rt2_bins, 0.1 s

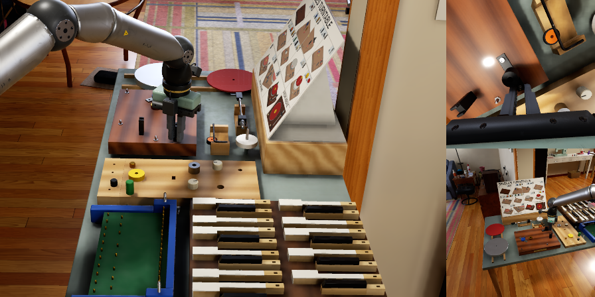R 516 482 825, 0 0 -100, 90 -43 0, 13. Base. Camera 544 -995 1673, 5 86 -51, 100 -3 5

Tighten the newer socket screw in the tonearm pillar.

0 129 128 128 128 128 162 226 128 128 128
